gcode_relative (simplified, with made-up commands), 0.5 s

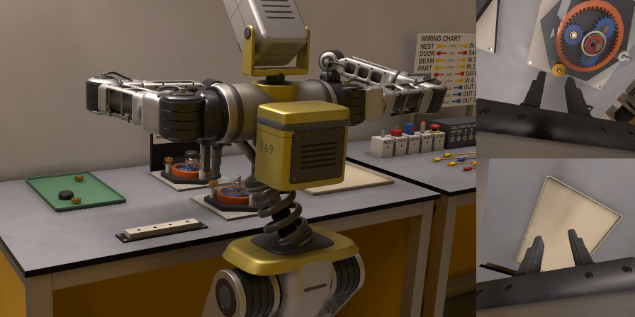R 318 -394 1021, 0 0 -100, 79 61 0, 40. L 329 -13 948, 0 0 -100, -99 -13 0, 32. Base. Camera -1112 825 1409, 82 -52 -25, -53 -85 4

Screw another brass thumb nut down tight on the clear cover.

T2 G91 G1 X33.0 Y71.6 Z4.8 A-0.2 B-0.1 C20.3 S35.0
